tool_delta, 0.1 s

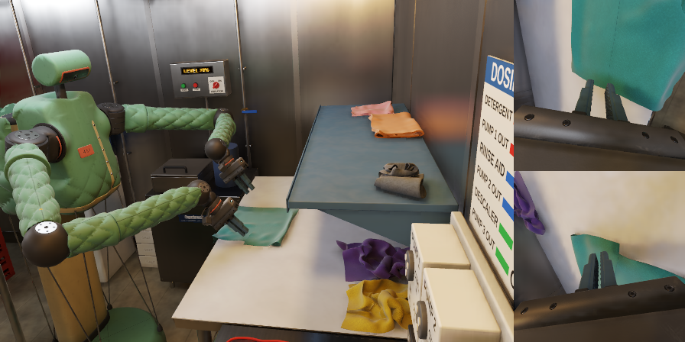R -99 696 1303, 69 72 -8, -72 69 8, 6. L -81 641 1551, 58 79 -22, -74 62 28, 20. Base. Camera 1646, -3 34 94, 100 8 0

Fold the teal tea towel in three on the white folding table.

R492508473497499499537 L500500500500500500500 B500500500
